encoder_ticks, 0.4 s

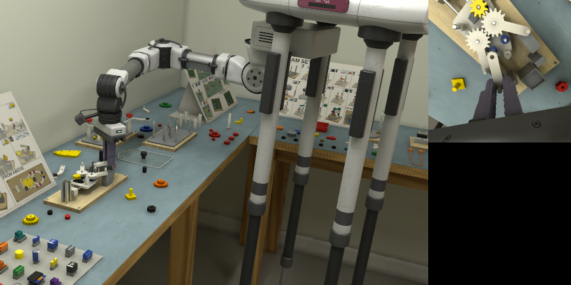R joints -7 93 -96 106 -88 83 39, 485 423 87, 0 0 -100, 96 -29 0, 12. Torso joints 676. Base. Camera -516 1405 661, 51 -79 -34, -82 -57 9
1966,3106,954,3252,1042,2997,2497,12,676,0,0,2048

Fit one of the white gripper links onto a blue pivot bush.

1967,3104,953,3251,1041,2994,2498,0,676,0,0,2048
